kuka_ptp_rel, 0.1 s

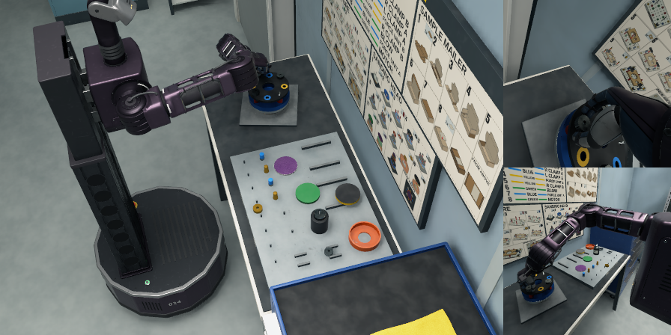R joints 97 0 -112 95 -124 68 -81, 492 133 120, 0 0 -100, 99 15 0, 34, tips 13 16 105, 20 63 105, 6 62 106, -8 33 55, -18 33 50. Torso joints 593. Base. Camera 129 -1400 1577, 12 61 -78, 96 -28 -7

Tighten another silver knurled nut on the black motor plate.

PTP_REL {A1 -0.15, A2 1.99, A3 -0.79, A4 -0.02, A5 0.62, A6 -6.95, A7 -9.11}
GRIP(33.6)
SET_torso({t1 3.2})
